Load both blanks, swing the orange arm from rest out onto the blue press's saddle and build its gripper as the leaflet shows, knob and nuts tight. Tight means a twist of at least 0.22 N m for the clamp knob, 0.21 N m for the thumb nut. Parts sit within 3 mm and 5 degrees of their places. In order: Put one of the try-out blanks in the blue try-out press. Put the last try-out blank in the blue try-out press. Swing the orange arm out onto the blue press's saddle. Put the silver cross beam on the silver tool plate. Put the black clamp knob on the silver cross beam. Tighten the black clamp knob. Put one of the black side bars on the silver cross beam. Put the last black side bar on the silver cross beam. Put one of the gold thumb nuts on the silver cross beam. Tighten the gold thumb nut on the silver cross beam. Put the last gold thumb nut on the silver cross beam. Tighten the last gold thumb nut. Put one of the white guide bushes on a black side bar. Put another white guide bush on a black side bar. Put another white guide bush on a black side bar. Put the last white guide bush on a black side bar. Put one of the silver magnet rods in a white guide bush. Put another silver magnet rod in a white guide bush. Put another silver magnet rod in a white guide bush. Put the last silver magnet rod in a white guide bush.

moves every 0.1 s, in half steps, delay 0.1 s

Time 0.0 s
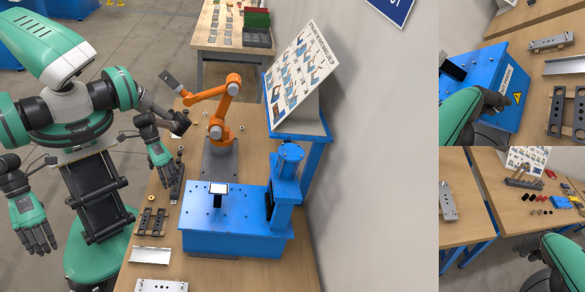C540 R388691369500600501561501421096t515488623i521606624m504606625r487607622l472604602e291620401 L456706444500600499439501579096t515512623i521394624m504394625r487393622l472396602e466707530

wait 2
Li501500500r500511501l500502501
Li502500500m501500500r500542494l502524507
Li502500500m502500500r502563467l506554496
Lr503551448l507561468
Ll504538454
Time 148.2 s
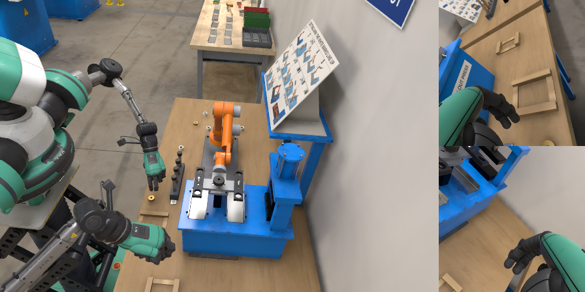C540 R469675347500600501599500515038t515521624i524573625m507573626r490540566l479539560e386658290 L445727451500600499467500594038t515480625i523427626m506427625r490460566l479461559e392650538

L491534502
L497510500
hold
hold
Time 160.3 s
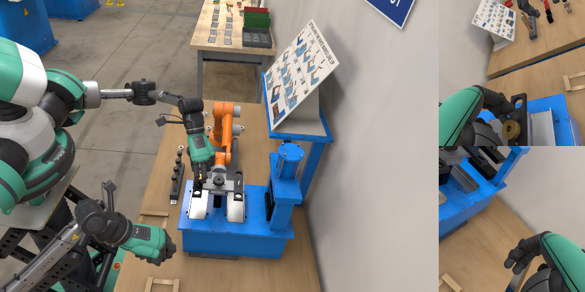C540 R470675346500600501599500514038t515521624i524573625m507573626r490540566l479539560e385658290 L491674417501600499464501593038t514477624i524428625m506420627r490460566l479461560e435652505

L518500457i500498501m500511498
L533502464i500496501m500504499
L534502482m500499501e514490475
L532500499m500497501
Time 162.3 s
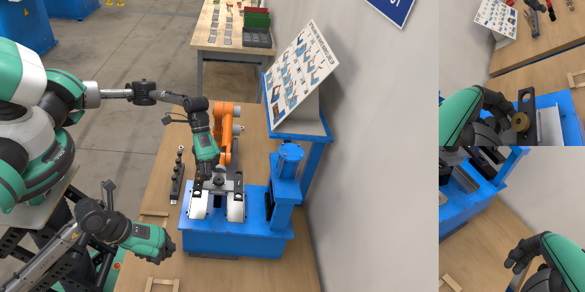C540 R469675347500600501599500514038t515521624i524573625m507573626r490540566l479539560e385658290 L496674419501600499464501593039t515478624i523420626m506429625r490460566l479461560e436652503

L459500488i500513498
L475502479i499510498m501508498
L506500464i499501500m500511497
L529500459i500496501m500508498
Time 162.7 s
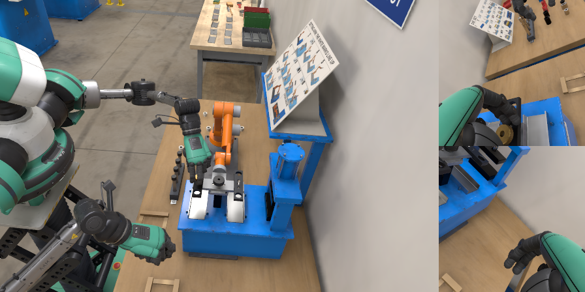C540 R469675347500600501599500515038t515521624i524573625m507573626r490540566l479539560e386658290 L489674416500600500464501593035t515478624i524433624m507425626r490460566l479461560e435653504

L536502471m500501500e518488467
L533502491m500498501
L529498506t497496500
L529500513t493493499
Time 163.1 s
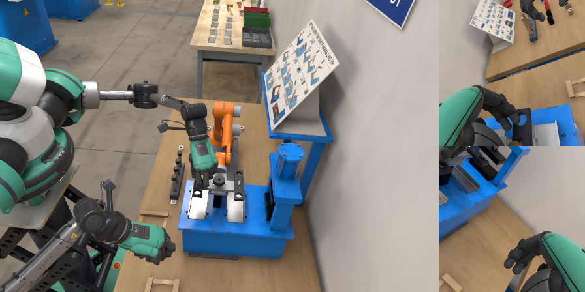C540 R469675347500600501599500515038t515521624i524573625m507573626r490540566l479539560e386658290 L495674410499600500464500593039t521484625i524429625m506430625r490460566l479461560e439651497

L533502518t490490499m500499500
L523502528t490487498
L498500541t495489499
L476498542t501499500
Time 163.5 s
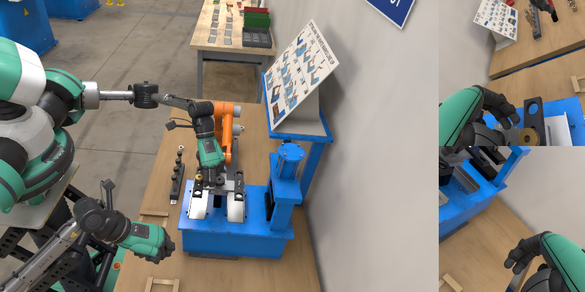C540 R469675347500600501599500515038t515521624i524573625m507573626r490540566l479539560e385658290 L500675414500600500464500593033t513477624i524429625m506429625r490460566l479461560e439651497

L466498525t503503501
L465498506
L464500494t502503500i500508499
L463500490i500512499
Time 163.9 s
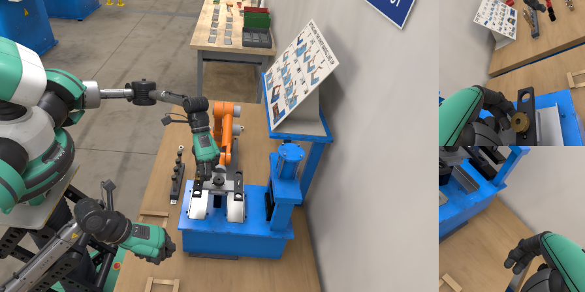C540 R469675347500600501599500514038t515521624i524573625m507573626r490540566l479539560e385658290 L496674420501600499464501593037t514476624i524420626m506429625r490460566l479461560e436652503

L459502488i499513499
L475502479i499510499m501508499
L504500462i500501500m501511498
L528500460i500497500m500509498
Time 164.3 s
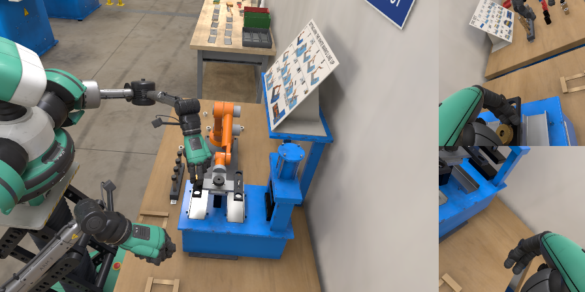C540 R469675347500600501599500515038t515521624i524573625m507573626r490540566l479539560e386658290 L489675416500600500464500593035t515478624i523432625m506424626r490460566l479461560e435653504

L534500472m500501499
L533500491i500497500m500498500
L530500503m500497501
L531500512t493493500
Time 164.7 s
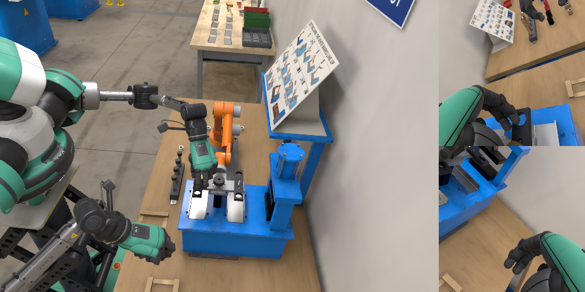C540 R469675347500600501599500515038t515521624i524573625m507573626r490540566l479539560e386658290 L495675410499600500464500593039t521483625i524429625m506430624r490460566l479461560e439652496

L533500518t491490499
L523502528t491487499e495494514
L496502542t496489498e484498536
L476498542t501499500e477502547
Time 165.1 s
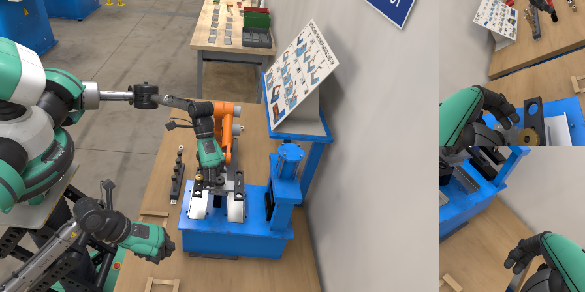C540 R469675347500600501599500515038t515521624i524573625m507573626r490540566l479539560e385658290 L500675414500600500464500593034t513477624i524428625m506429625r490460566l479461560e439651496

L466498525t503503500
L466498505t503504501i500502500
L465500493i501508499
L464500492i501512499
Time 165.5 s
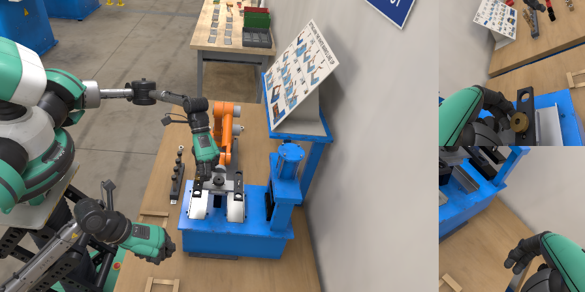C540 R469675347500600501599500514038t515521624i524573625m507573626r490540566l479539560e385658290 L495675419501600499464501593038t514477624i523419626m506429625r490460566l479461560e436651504

L459500488i500513499
L472500479i499510499m501508499
L504500462i499501500m501511498
L529500459i500497500m500508498
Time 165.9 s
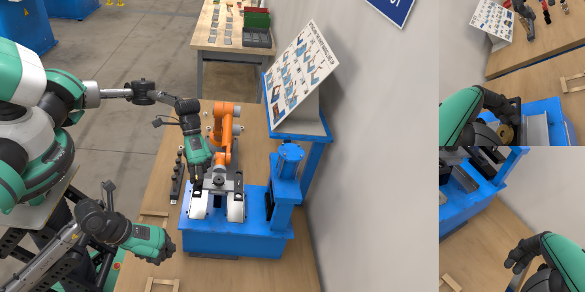C540 R469675347500600501599500515038t515521624i524573625m507573626r490540566l479539560e385658290 L489675416500600500464500593035t515478625i524432625m506424626r490460566l479461560e435652504

L534502472m500501500
L533502491i500497500m500498500
L531500505
L529500513t493493499
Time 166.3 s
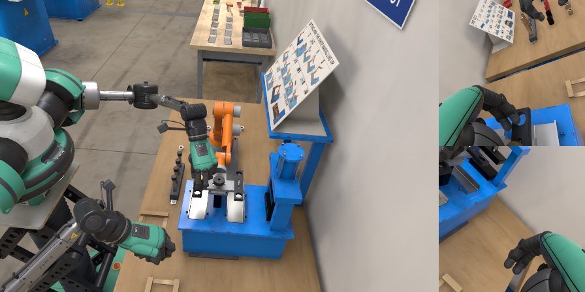C540 R469675347500600501599500515038t515521624i524573625m507573626r490540566l479539560e386658290 L495675410499600500464500593039t521483625i524429625m507430625r490460566l479461560e439651497

L533502518t491490498
L528502514t491488498
L514500505t495490498
Lt500499500
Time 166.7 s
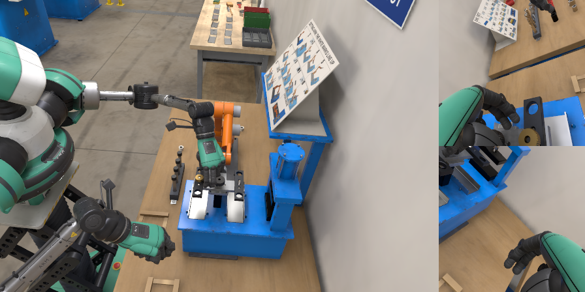C540 R469675347500600501599499515038t515521624i524573625m507573626r490540566l479539560e385658290 L500675413500600500464500593036t514479624i524428625m507429625r490460566l479461560e440651496

Lt503503501
hold
hold
hold
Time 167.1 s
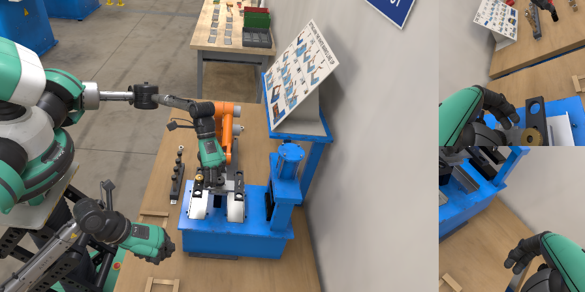C540 R469675347500600501599500515038t515521624i524573625m507573626r490540566l479539560e385658290 L501675413500600500465500593033t514476624i524428625m507429625r490460566l479461560e440651495

L500502500
L500502500
hold
hold
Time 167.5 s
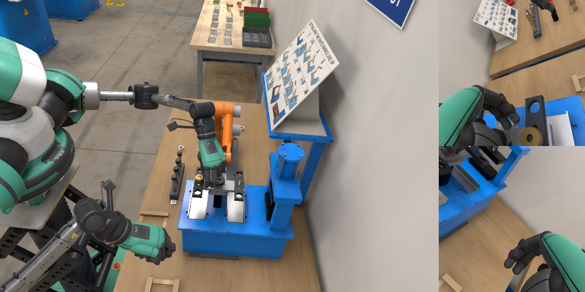C540 R469675347500600501599500515038t515521624i524573625m507573626r490540566l479539560e385658290 L501675413500600500464500593034t515477624i524428625m507429625r490460566l479461560e440651496

hold
L488498524
L478496544
L472496536
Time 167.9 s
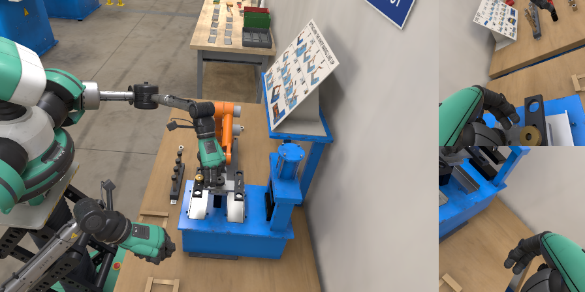C540 R469675347500600501599500515038t515521624i524573625m507573626r490540566l479539560e385658290 L500675415500600500464500593034t515477624i524428625m507429625r490460566l479461560e439651498

L471498514
L466500498i500506500
L463500490501502502500i501511499e494496512
L460500490i500514499m500501500
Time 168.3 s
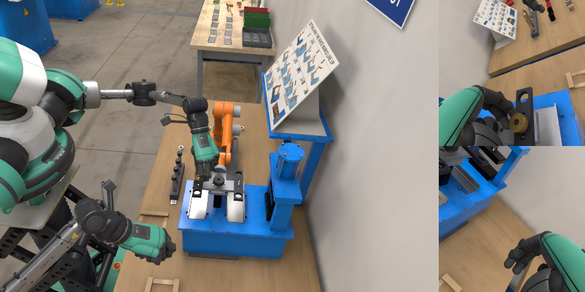C540 R470675347500600501599500514038t515521624i524573625m507573626r490540566l479539560e385658290 L495675419501600499464501593039t515478624i523419626m506428625r490460566l479461560e436652504

L462500486i499512498
L489502471i499506499m500510498
L518500457i500498500m500510498
L533500464i500496501m500504499
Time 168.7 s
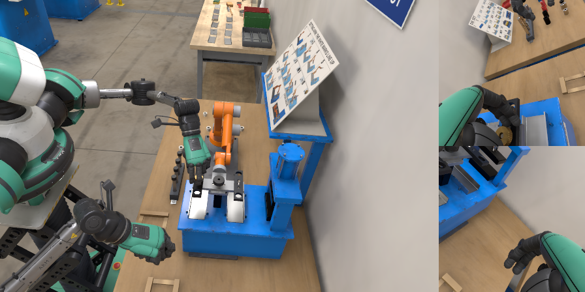C540 R469675347500600501599500515038t515521624i524573625m507573626r490540566l479539560e385658290 L489675415500600500464500593033t515478624i523433624m506427626r490460566l479461560e436652503

L534502482i500496501m500499500
L532500499
L532500509t495495499
L532502516t491492499
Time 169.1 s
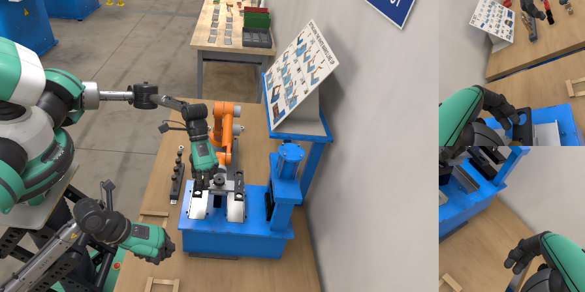C540 R469675347500600501599499515038t515521624i524573625m507573626r490540566l479539560e385658290 L495675410499600500465499593040t522484625i523429625m506430625r490460566l479461560e439651496

L531502522t490488499
L510500535t493488499
L484500546t499496500
L469498535t502501500
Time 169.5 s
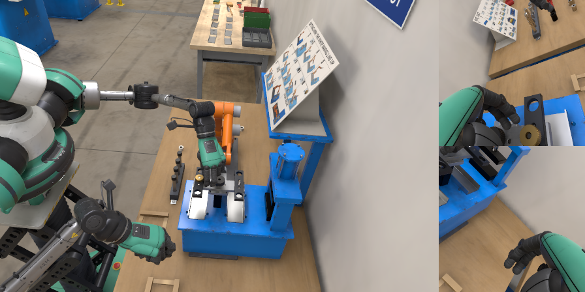C540 R470675347500600501599500514038t515521624i524573625m507573626r490540566l479539560e385658290 L500675415500600500465500594032t512476624i523429626m506429625r490460566l479461560e439651497

L466498515t503503500
L466500498
L463500490i501511498
L462500488i501514498e495496511
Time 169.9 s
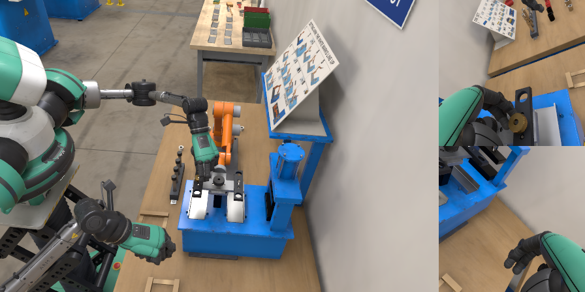C540 R469675347500600501599500514038t515521624i524573625m507573626r490540566l479539560e385658290 L495675419501600500464501593039t514477624i523419626m506428625r490460566l479461560e436653503

L462500486i500513498
L486500471i499506499m501509499
L518500457i499498500m501510498
L534500465i500496501m500504499
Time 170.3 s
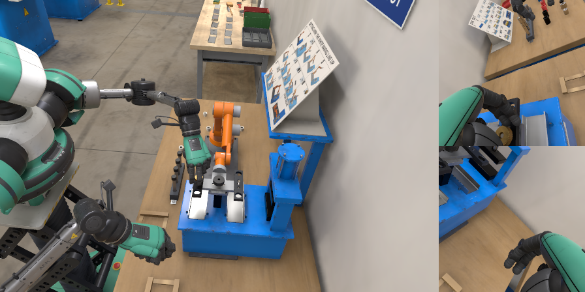C540 R469675347500600501599500515038t515521624i524573625m507573626r490540566l479539560e386658290 L489675415500600500465500593032t515477624i524434624m506427625r490460566l479461560e436652503

L534502482i500496501m500499500
L530500498
L532500509
L532502516t491492499
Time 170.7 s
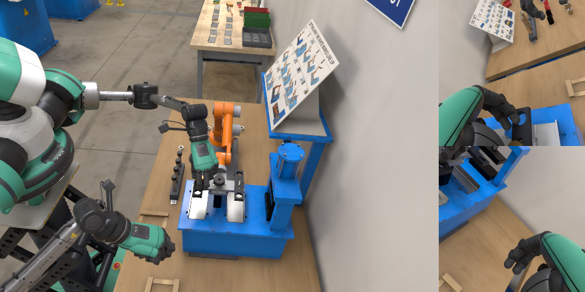C540 R469675347500600501599499515038t515521624i524573625m507573626r490540566l479539560e386658290 L495675410499600500465499593040t522484625i524429625m506429625r490460566l479461560e439651496

L530502520t490489499
L510500535t493488498
L484500546t499495499
L469498535t502501500
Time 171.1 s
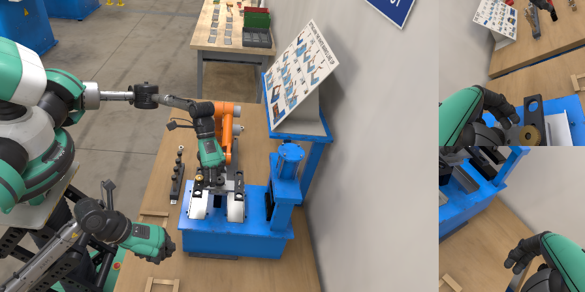C540 R469675347500600501599500515038t515521624i524573625m507573626r490540566l479539560e385658290 L500675414500600500465500594034t513477624i524429625m506429625r490460566l479461560e439651498

L466496515t503503501
L466500498
L463500490i501511499
L459500488i501513499
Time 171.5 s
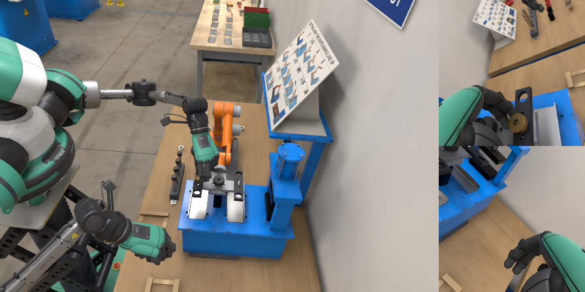C540 R470675347500600501599500514038t515521624i524573625m507573626r490540566l479539560e385658290 L495675419501600500464501593039t514477624i523419626m506428625r490460566l479461560e436653504

L461500484i500513498m501505499
L485500469i499509498m501510498e511494482
L515498457i500499500m501510498
L533500464i500496501m500504499
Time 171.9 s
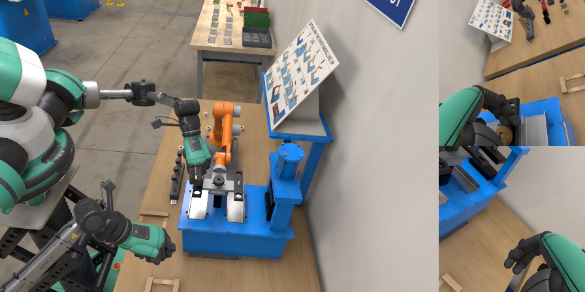C540 R469675347500600501599500515038t515521624i524573625m507573626r490540566l479539560e386658290 L489675415500600500464500593032t515477624i524434624m506427625r490460566l479461560e436653503

L536502481i500495501m500499500
L532500499
L530500510m500498501
L532500516t491492499
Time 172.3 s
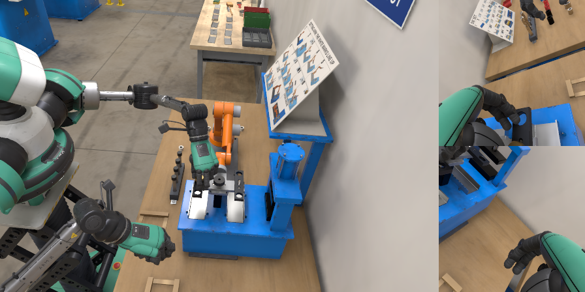C540 R469675347500600501599500515038t515521624i524573625m507573626r490540566l479539560e386658290 L495675410499600500465500594040t522484625i524429625m506430625r490460566l479461560e439651496

L530500520
L504500519t489488498
L469502512500498500500t495492498
L469498508500490500500t500499500
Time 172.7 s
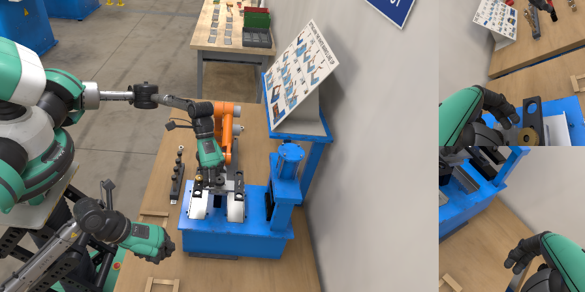C540 R469675347500600501599500515038t515521624i524573625m507573626r490540566l479539560e385658290 L499675414500600500465500593033t513477624i524429625m506429625r490460566l479461560e439651497

L484496505500480500500t503502501
L496498501500474500500t504503501
L502502499500474500500
L502502499500474500500
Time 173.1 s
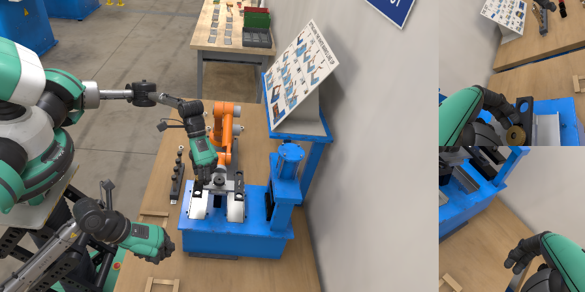C540 R469675347500600501599499515038t515521624i524573625m507573626r490540566l479539560e385658290 L495675415500600500453500588033t514477624i524429625m506429625r490460566l479461560e437652501

L500500500500476500500
L500498500500484500500
hold
hold
